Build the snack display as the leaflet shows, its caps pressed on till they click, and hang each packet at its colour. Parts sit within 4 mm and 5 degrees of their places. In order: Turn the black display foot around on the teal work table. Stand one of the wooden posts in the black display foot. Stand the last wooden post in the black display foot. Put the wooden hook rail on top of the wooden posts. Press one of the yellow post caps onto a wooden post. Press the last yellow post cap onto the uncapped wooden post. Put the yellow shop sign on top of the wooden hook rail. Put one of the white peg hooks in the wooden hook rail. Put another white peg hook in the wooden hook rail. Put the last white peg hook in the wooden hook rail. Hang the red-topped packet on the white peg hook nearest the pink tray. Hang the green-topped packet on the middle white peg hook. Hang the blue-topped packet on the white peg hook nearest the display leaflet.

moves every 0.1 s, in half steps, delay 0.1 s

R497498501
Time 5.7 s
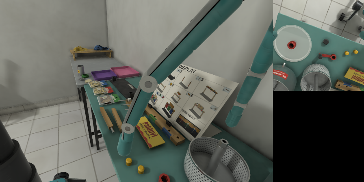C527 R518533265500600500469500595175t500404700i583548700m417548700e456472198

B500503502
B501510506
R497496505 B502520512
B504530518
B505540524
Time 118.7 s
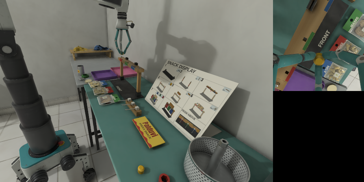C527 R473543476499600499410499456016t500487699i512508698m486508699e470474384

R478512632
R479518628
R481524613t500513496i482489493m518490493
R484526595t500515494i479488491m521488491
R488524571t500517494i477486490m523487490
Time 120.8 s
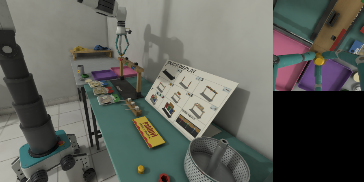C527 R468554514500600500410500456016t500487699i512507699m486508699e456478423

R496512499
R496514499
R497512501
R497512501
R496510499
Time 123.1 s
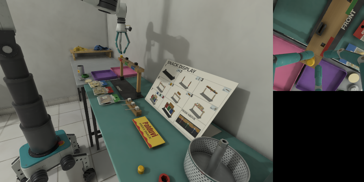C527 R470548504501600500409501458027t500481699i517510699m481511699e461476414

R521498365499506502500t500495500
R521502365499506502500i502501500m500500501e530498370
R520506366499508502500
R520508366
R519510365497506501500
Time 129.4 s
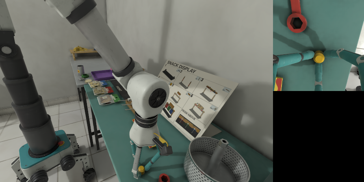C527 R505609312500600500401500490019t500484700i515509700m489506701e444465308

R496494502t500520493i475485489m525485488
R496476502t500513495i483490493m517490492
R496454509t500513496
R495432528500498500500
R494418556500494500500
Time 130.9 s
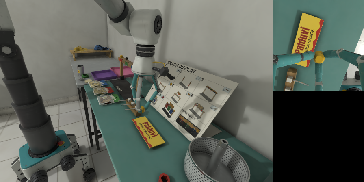C527 R504572352500600500402500478016t500485699i514508699m490506699e439454302

R496424613500490500500
R496426613499492502500
R496430616500492500500
R496434616500492500500
R496440620500490500500e550524558
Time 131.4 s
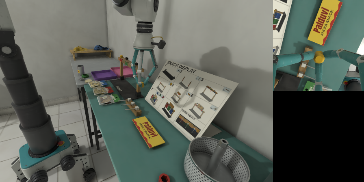C527 R504556376500600500404500471016t500485699i514508699m490506699e446459309

R495444622500490500500e552520566
R497450626500490500500
R496458628500492500500
R495468629500492500500
R496478630500492500500
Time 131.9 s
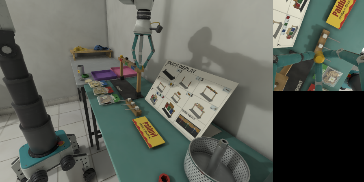C527 R504545402500600500406500465016t500485699i514508699m490506699e457464324

R495494629500490500500
R496508628500490500500
R496522613500492500500
R495530596501494498500
R496530570501496498500e512516557
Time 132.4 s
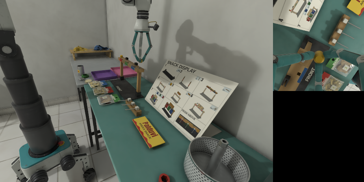C527 R504544427500600500409499459016t500485699i514508699m490506699e466470346

R495526550501496498500t500512496i482491493m517489492
R498514528
R497508512
hold
hold
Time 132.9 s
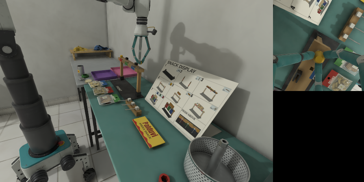C527 R504550440500600500410500456016t500485699i514509699m490506699e468473355

hold
hold
R494500501
R494506501
R493510503
R496512502
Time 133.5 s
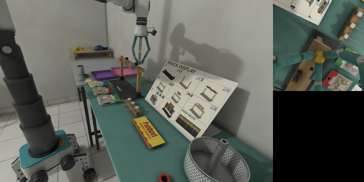C527 R504551440500600500410500456016t500485699i514509699m490506699e468473355

R496510502
R497510501
R496510499
R496512499
R497512501i483489493m518490492
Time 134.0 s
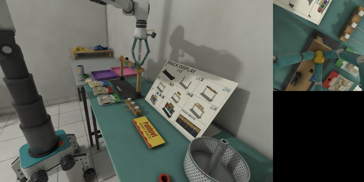C527 R503554441500600500410500456016t500485699i514509699m490506699e468474356

R497512501
R497512501
R496512499
R496510499
Rt500513496i481490493m519489492
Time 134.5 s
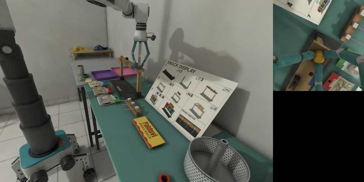C527 R503557441500600500410500456016t500485699i514508699m490506699e468476356

Rt500515495i479489491m521488491
R497500501t500517494i476487490m523487489
R497494501t500518494m524486489
Ri476487490
R497494498t500517494m523487489
R496494499t500512496i483491493m517490492
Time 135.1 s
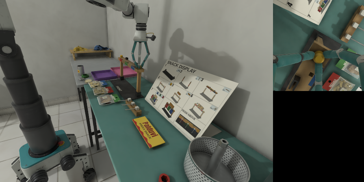C527 R503557441500600500410500456015t500485699i514508699m490506699e468476356

hold
R497494501
hold
Rt500508498i488494496m511493496
R497494501t500502499i497498499m503498499
R497488501t500499500i501500500m499500500
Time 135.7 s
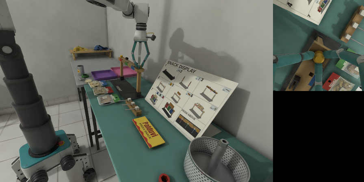C527 R503557441500600500410500456016t500485699i514508699m490506699e468476356

R496470499t500499500i501501500m499501500
R496456495t500498500i502501500m499501500
R495454479t500498500i502501500m499501500
R495470458t500492500i506504500m491505500
R493494432501502498500t500487500i511506500m486508500
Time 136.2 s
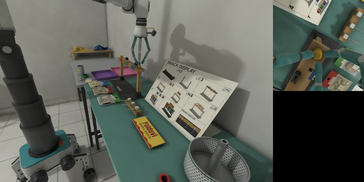C527 R503551440500600500410500456022t500482699i517510699m488507700e468474354

R492516412t500483500i514508500m483510500
R490536397502502497500t500483500i516509500m484509500
R491548388t500483500i516509500m484509500
R495558386501500496500t500483500i516509500m484509500
R500562386501502496500t500483500i516509500m484509500
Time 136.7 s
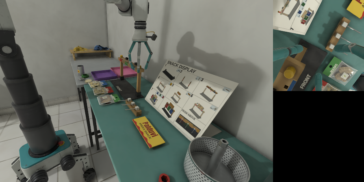C527 R503556419502600501410503457076t500455699i539523699m463522700e463472337

R509566387t500483500i515509500m485509500
R518566391502502497500t500483500i515509500m485509500
R528566394502502497500t500483500i515509500m485509500
R535566395503502495500t500483500i515509500m485509500
R541568397t500483500i515509500m485509500
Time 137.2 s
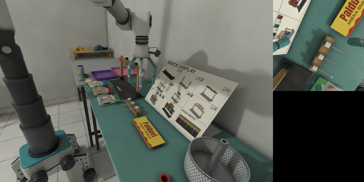C527 R507571395505600502409505459132t500427699i563537700m438536700e455469322

R544568399502500494500t500483500i515508500m485509500
R549568403502502494500t500485500i513507499m486508499
R551566407i507504500
R551562411501502496500
R547556423501502496500
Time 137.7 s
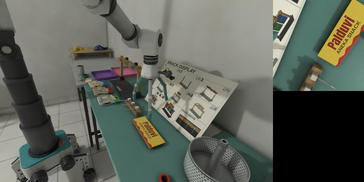C527 R517587374507600504409508460175t500404699i583548699m417548699e452469317

R538546436501500496500e507512512
R530532453
R518516473
hold
hold
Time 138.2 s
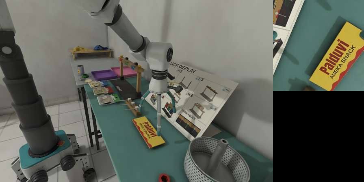C527 R525595363509599504409510460175t500404699i583548700m417548699e452471318

hold
Rt500504500i504502498m496502499
Ri518510491m484509492
Rt500505500i518510491m482510491
Rt500507500i517510490m482510490
Rt500507501i514508491m486508492
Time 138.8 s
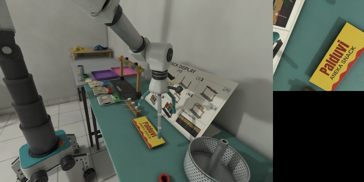C527 R525595363509599504409510460175t500409700i600558692m401557692e452471319

Rt500508501m490506493
Rt500509501
Rt500507500
Rt500507499
Rt500507499
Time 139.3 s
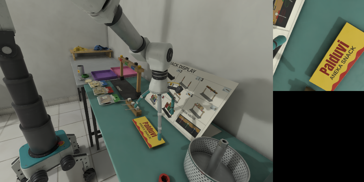C527 R525595363509599504409510460175t500422701i611564684m389564684e452471319

Rt500508499
Rt500507500
hold
Rt500502500
R497508501
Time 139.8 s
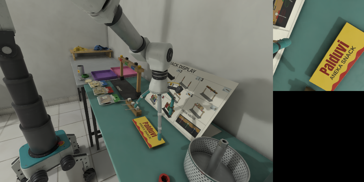C527 R525595363509599504409510460175t500432700i611564684m389564683e452471319

R499528502
R499548502
R503562502
R503562502
R501552503
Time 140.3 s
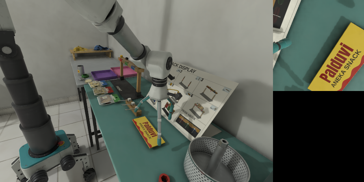C527 R526603363509599504409510460175t500433700i611564684m389565683e454475322

R499534502
hold
R497504501
hold
hold
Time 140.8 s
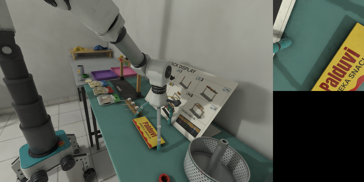C527 R527610363509599504409510460175t500433700i611564684m389565683e455480326

hold
Ri492495506m508495506
hold
Ri492495506m508495506
Ri494497504m509495506
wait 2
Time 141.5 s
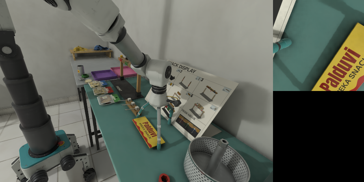C527 R527610363509599504409510460175t500433700i603559691m398559690e455480326

Rm505497503
Rm506498503
Rm507498503
hold
Rm508499503
Rm509499504
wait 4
R497498498
hold
hold
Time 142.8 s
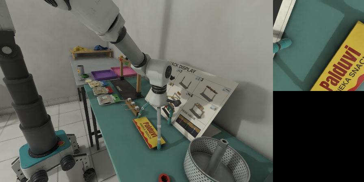C527 R527610363509599504409510460175t500433700i604559690m403556693e455480326

R497474501499500497500
R496450502501500496500
R492416512506500487500
R483396522510498478500m496500498
R475384541515498471500
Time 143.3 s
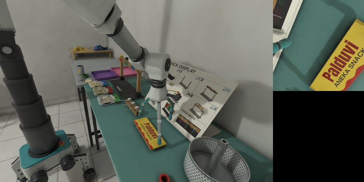C527 R527604363512599505409513460175t500433700i600558692m410555696e454476321

R496500499500500500500
R505540486
hold
hold
hold
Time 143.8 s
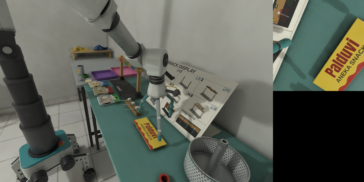C527 R527600365515599507410517460175t500433700i600558692m404556693e452473318

Ri503502497m496502498
Ri506504496m491505495
Ri507504495m491505495
Ri508504494m492505494
Rm492504495
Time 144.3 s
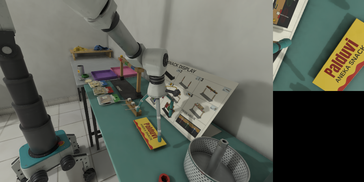C527 R526600364515599507410517460175t500433700i606562688m395560689e452473318

Ri505503496m494504495
Rm496502497
hold
hold
R499502487498502503500
R501510477497502508500
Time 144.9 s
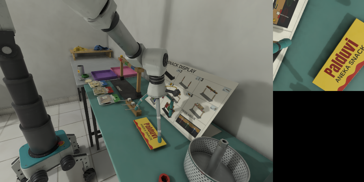C527 R526599364515599507410517460175t500433700i612565683m388564683e452473318

R503528478496504509500
R505542486497502508500
R502548497497502505500
R501540498
R497524501
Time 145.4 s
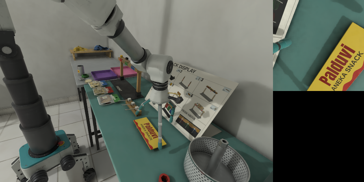C527 R527606361510599504408511461175t500433700i612565683m388564683e454478323

R497510501
hold
R497498501
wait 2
Ri492495506m508495506
hold
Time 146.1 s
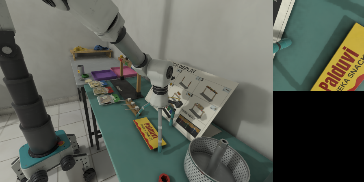C527 R528610361510599504408510462175t500433700i612565683m388564683e455480325

Ri492495506m508495506
Ri492495505m509495505
Ri493496504m507496504
Ri494497503m506497503
Ri493497504m507497504
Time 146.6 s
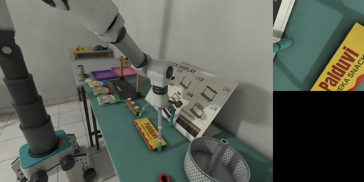C527 R528610361510599504408510462175t500433700i601558691m400558691e455480325

Ri490496505m508497504
Ri490497505m508498504
Ri490498505m510499505
Ri489499505
Rm512500505
hold
hold
R496502499
R496506499
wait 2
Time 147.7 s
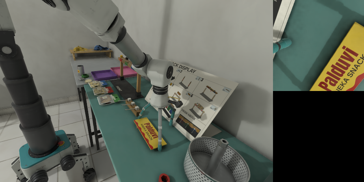C527 R528610361510599504408510462175t500433700i600557692m401557692e455480325

hold
R496480499
R493456503502500497500
R485426519506498487500
R473406537509498480500
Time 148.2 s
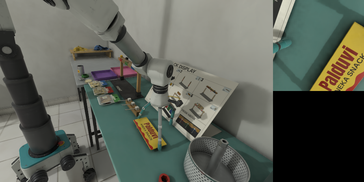C527 R527608361509599504408510462175t500433700i598557693m403558693e454479324

R456398557513498470500
R496500499500500500500
R511534481
hold
hold
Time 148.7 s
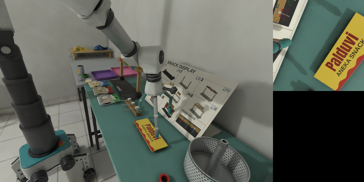C527 R525599364517598506409518462172t500433700i589555697m412556697e452473318

hold
Ri505499498m494498498
Ri511502495m489501495
Rm489502495
Ri509504495m491504495
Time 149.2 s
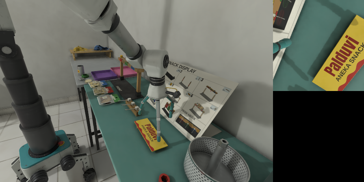C527 R526601363515599506409516461175t500433700i594555695m407555695e452474319

Ri508505495m491505495
Ri508505495m492504495
Ri506504496m494503496
hold
hold
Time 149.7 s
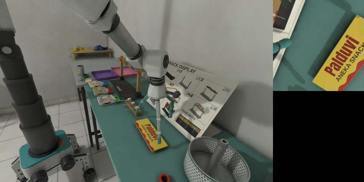C527 R526601363515599506409516461175t500433700i607562687m393562687e452474319

R502504487498500503500
R507514476497502508500
R508524474497502508500
R507528478498502506500
R503530488
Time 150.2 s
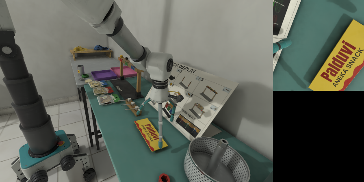C527 R528604360511599504408512462175t500433700i608563686m392562686e453476321

R502526494499500502500
R498518499
hold
hold
hold
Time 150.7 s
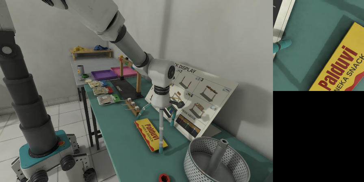C527 R528609358510599504408510462175t500433700i608563686m392562686e454480324

R497498501
hold
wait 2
Ri495497503m507496504
Ri492495506m508495506
Ri492495505m509495505
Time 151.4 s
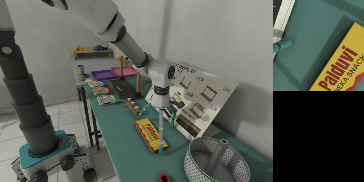C527 R529609358510599504408510462175t500433700i607562687m393562687e454480324

Ri494496504m507496504
hold
Ri496498502m506497504
Ri495499502
Ri494499503m507498504
Ri492499503m509498504
Ri490499504
Rm509499504
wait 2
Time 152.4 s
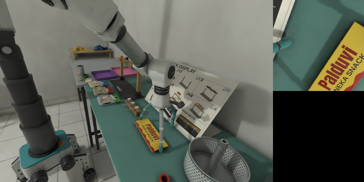C527 R528609358510599504408510462175t500433700i599557692m402556693e454480324

R497496501
R497492501
R497490501
R497490501
hold
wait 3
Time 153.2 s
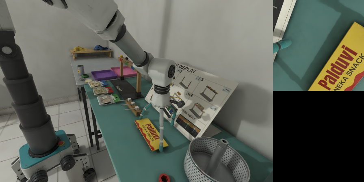C527 R529608358510599504408511462175t500433700i599557692m402556693e454479324

hold
R494494501
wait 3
R486492495
R477488492500502500500
R466486482500516500500
